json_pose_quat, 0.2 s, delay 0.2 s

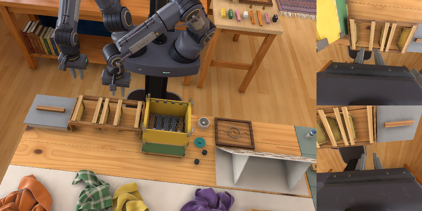R 329 -341 243, 0 0 -100, 0 -100 0, 23. L 403 -144 246, 0 1 -100, 0 -100 -1, 29. Camera 1058 42 1122, -57 -1 -82, -9 99 6
{"right": {"position": [0.329, -0.341, 0.243], "rotation": [0.002, -1.000, 0.000, 0.000], "gripper": 0.023}, "left": {"position": [0.403, -0.144, 0.246], "rotation": [0.003, -1.000, 0.001, 0.001], "gripper": 0.029}}

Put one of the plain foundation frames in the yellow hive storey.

{"right": {"rotation": [0.001, -1.000, 0.000, 0.000]}, "left": {"position": [0.409, -0.158, 0.150], "rotation": [-0.001, -1.000, 0.002, -0.001]}}
